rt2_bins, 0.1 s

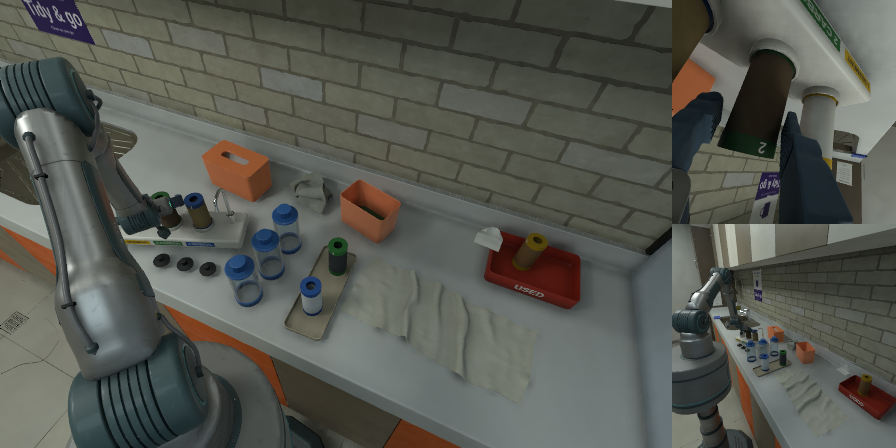R 379 570 123, 40 65 -64, -85 52 0, 68. Base. Camera 49 -263 901, 56 33 -76, 53 -85 1

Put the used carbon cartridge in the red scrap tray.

0 130 127 128 128 128 128 93 128 128 128
